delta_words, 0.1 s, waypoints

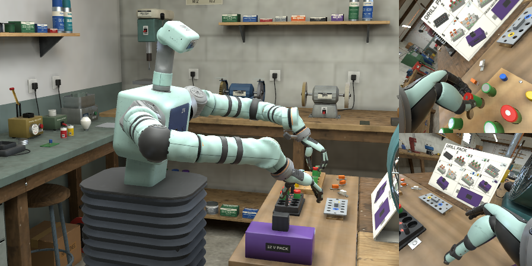R 282 444 1406, 7 86 50, 99 0 -14, 81, tips 13 -10 103, 18 89 104, 3 90 105. L 420 471 1833, 0 100 0, -95 1 32, 15, tips 13 -25 104, 18 -52 105, 3 -54 105. Base. Camera 542, 0 18 98, 100 0 0

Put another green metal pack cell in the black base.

R down 1 near 1 tipaway 0t500500500 L left 4 up 29 near 8 tipaway 0 close 15t501489497i499507498m500505498 B500500500
